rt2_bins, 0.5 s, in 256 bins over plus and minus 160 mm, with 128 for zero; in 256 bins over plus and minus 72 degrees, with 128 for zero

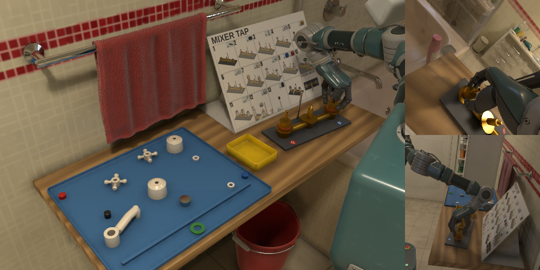R 346 -641 66, 0 0 -100, -100 3 0, 29, tips 16 24 125, 24 67 126, 6 68 126, -10 43 56, -22 42 51. Base. Camera 49 486 698, 48 -67 -57, -81 -58 1

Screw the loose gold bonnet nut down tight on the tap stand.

0 128 128 127 128 128 93 218 128 129 127 128 127 127 128 128 128 128 129 128 128 128 128 128 128 128
